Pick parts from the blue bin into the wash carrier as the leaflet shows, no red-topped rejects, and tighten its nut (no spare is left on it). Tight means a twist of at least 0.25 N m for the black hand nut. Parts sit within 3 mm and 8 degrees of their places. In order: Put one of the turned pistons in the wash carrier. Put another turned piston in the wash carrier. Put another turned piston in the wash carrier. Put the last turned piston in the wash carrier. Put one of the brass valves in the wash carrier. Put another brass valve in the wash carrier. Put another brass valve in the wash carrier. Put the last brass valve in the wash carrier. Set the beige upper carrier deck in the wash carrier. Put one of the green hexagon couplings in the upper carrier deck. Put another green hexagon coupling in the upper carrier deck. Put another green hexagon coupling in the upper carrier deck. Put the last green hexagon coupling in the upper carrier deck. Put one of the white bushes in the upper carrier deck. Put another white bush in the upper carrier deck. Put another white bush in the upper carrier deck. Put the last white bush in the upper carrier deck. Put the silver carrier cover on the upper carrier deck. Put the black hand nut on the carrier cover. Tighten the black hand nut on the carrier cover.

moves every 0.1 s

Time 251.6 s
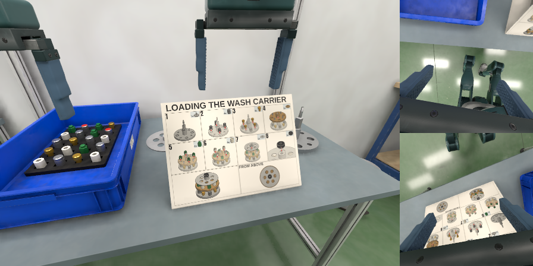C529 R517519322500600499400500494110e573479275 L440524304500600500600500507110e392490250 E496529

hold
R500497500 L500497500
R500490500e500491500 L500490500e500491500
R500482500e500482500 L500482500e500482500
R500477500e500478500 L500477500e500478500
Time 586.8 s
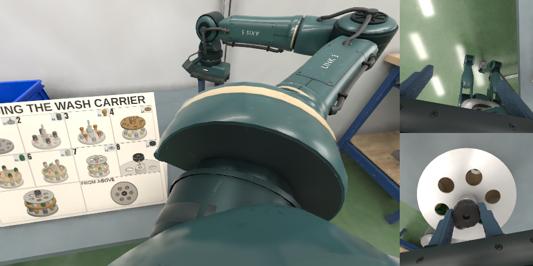C542 R509579377501600498420502560041e570523336 L407520201500600500530500595110e439485137 E428542

R500500500501559501500
R500500500502559501500
R500500500502559501500e501494497
R500500500502559501500
R500500500502559501500
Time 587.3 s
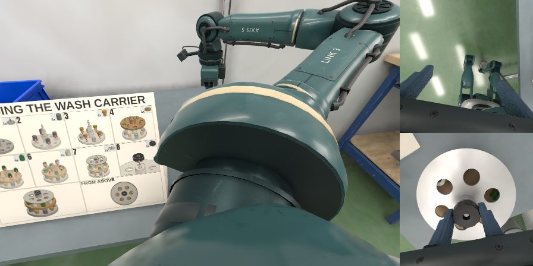C542 R509580377500600498519502598041e569518335 L407520201500600500530500595110e439485137 E428542

R500500500502559500500
R500500499501559500500e498492498
R500500499501559500500
R500500499501559500500
R500500499501559500500
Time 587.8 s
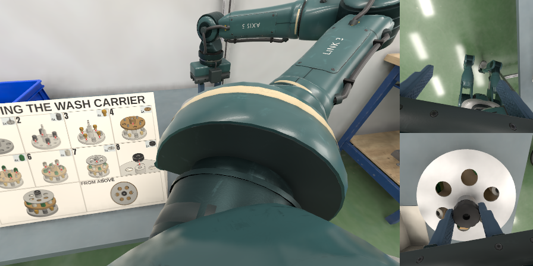C542 R509580377500600499597501525041e568512333 L407520201500600500530500595110e439485137 E428542

R500500499500559500500e495488498
R500500499500559500500
R500500499500559500500
R499500499500559500500e494488498
R499500499500558501500
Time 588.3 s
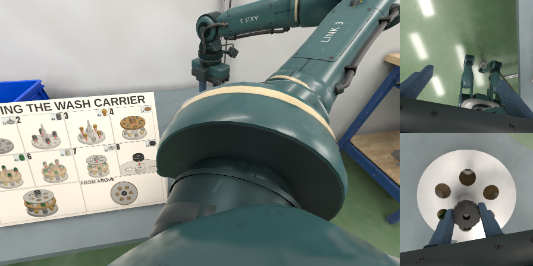C542 R509579377501600499565499424041e565505332 L407519201500600500530500595110e439485137 E428542

R499500499500558501500
R499500499500559501500
R499500499501559501500e490484497
R499500499501555500500
R499500499501534500500
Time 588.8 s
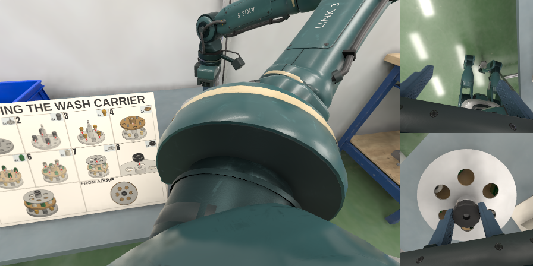C542 R509580377500600498462499408041e559496330 L407520201500600500530500595110e439485137 E428542

hold
hold
R499500499501500500500
hold
R499500499501500500510
hold
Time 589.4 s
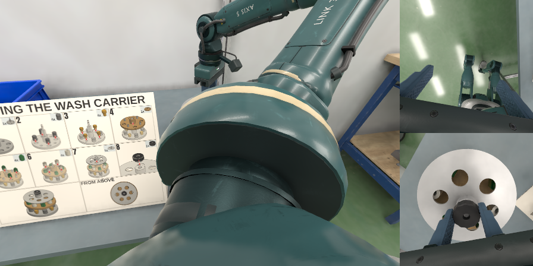C542 R509580377500600498452499412044e559495330 L407520201500600500530500595110e439485137 E428542

hold
R501500500500499500500
R501500500500495500500
R500500500500476500500e507510502
R500500500500455500500
